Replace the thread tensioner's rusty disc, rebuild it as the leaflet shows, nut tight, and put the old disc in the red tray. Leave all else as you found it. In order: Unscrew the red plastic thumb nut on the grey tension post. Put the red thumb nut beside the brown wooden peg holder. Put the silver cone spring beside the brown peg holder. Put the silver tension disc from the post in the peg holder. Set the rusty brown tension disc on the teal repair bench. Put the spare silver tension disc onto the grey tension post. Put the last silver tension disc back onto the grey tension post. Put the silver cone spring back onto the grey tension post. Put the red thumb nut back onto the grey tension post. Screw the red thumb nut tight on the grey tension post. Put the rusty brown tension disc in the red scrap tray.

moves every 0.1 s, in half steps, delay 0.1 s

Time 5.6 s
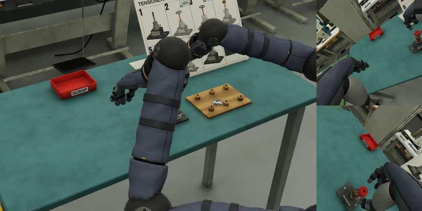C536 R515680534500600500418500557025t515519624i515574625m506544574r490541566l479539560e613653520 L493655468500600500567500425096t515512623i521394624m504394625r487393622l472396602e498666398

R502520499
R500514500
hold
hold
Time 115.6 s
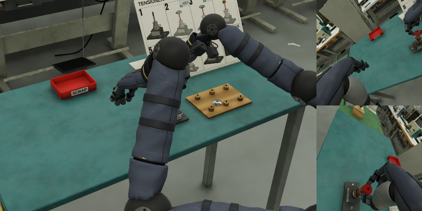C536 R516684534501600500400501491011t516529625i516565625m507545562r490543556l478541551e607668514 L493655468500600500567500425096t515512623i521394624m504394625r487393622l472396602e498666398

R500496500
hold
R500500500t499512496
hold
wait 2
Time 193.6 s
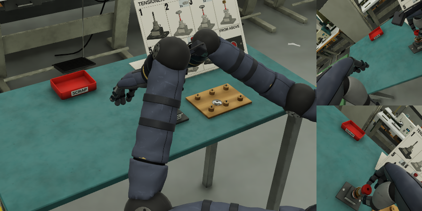C536 R516683534500600500443500582012t515527625i515565626m507543574r490541566l479540559e600673507 L493655468500600500567500425096t515512623i521394624m504394625r487393622l472396602e498666398

Rt501514496i502487496
Rm500500497r500500497l501500497
Rm500500497r500500497
Rm500500497l501500498
Rm500500497r500500497l500500498
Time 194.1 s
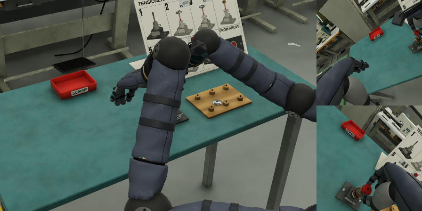C536 R516684534500600500443500582011t515529624i515564625m507544570r490540562l479540556e600673507 L493655468500600500567500425096t515512623i521394624m504394625r487393622l472396602e498666398

hold
Rm500500497r500501497l500500498
hold
Rm500500497r500501498l500501498
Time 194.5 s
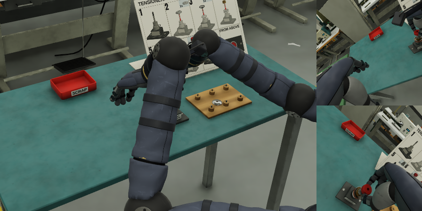C536 R516684534500600500443500582011t515529624i515564625m507544566r490541559l479540553e600673507 L493655468500600500567500425096t515512623i521394624m504394625r487393622l472396602e498666398

hold
Rm500501498r499501498
hold
Rr500501499l500501499
hold
R500498500500482500500
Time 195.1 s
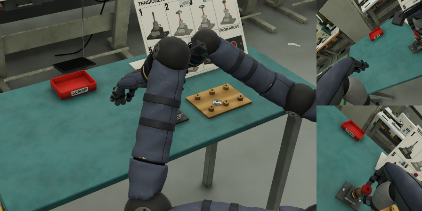C536 R516684534500600500443500582011t515529624i515564625m507545563r490542556l478541551e600673507 L493655468500600500567500425096t515512623i521394624m504394625r487393622l472396602e498666398

R500500500500456500500
R500500500498442501500
R500498500498438501500
R500498500500438500500
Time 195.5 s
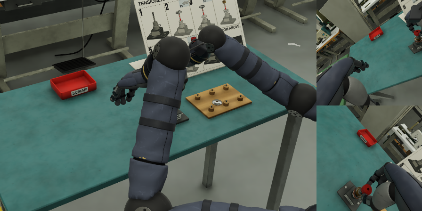C536 R516684534500600499419501559011t515529624i515564625m507545563r490542556l478542551e603675509 L493655468500600500566500425096t515512623i521394624m504394625r487393622l472396602e498666398

R500500500500440500500
R500498500498440501500
R500498500498440501500
R500500500500440500500
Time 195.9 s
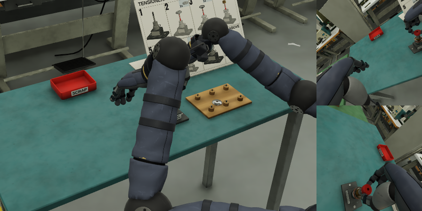C536 R515683534501600499401501516011t515529624i515564625m507545563r490542556l478542551e605674512 L493655468500600500567500425096t515512623i521394624m504394625r487393622l472396602e498666398

R502498499500458500500
R502498499498482501500
hold
hold
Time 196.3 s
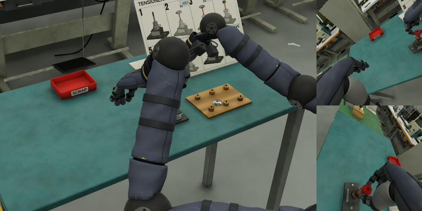C536 R515683534500600499400500491011t515529624i515564625m507545563r490542556l478542551e604670512 L493655468500600500567500425096t515512623i521394624m504394625r487393622l472396602e498666398

hold
Rt500512497r499501499
Rt500511497i502489497
R500496500
hold
R500494497
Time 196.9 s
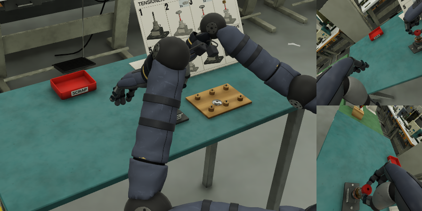C536 R515683534500600499400500492011t515529624i515565625m507545563r490543556l478542551e604669512 L493655468500600500567500425096t515512623i521394624m504394625r487393622l472396602e498666398

Rt501513497i502487497
R502500499i502487496
hold
hold
hold
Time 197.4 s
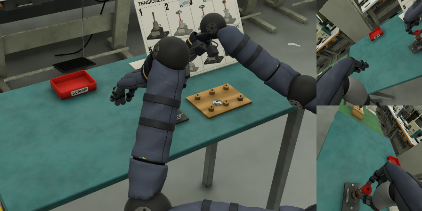C536 R516683534500600499400500492011t515529624i515565625m507545563r490543556l478542551e604670512 L493655468500600500567500425096t515512623i521394624m504394625r487393622l472396602e498666398

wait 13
Rt501509498i501491498
Rt500503499i500497499
Rt500499500i500501500
Rt500498500i500502500
Rt500497500i500503500
hold
Rt500498500m500500502r500499501l500499501
Rm500499506r500499502l500500503
Rr500498506l500499503
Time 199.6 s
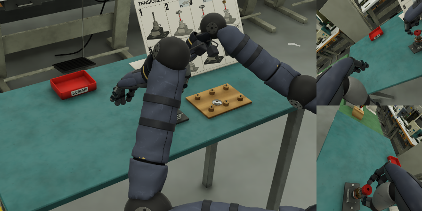C536 R516683534500600499400500491017t515525624i515569625m507545564r490542556l478541552e604670512 L493655468500600500567500425096t515512623i521394624m504394625r487393622l472396602e498666398

Rm499500506r500499504l501498506
Rm499500502r501497504l501499503
Rm500500502r501498503l500500503
Rm500500502r500499503l500500502
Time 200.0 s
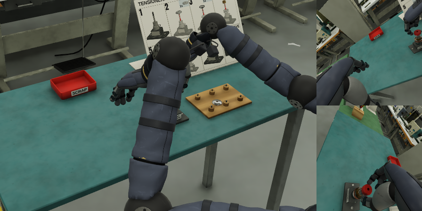C536 R516683534500600499400500492017t515525624i515569626m506544570r490539562l478540557e604670512 L493655468500600500567500425096t515512623i521394624m504394625r487393622l472396602e498666398

Rt500505500i500494500m500500504r500501504l501499503
Rl501499502
Rt500505500i500494500
Rt500501499i500497499
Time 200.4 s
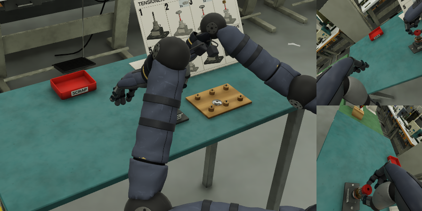C536 R516683534500600499400500492012t515528625i515566626m506544574r491540566l479539560e604670512 L493655468500600500567500425096t515512623i521394624m504394625r487393622l472396602e498666398

Rt501506498i501492498m500500499r500500499l500500499
Rt501511497i502488496m500500497r500500497l500500497
Rt501513497i502486496l501500497
Rm500500497r500500497
Rm500500497r500500497l501501497
Rm500500497
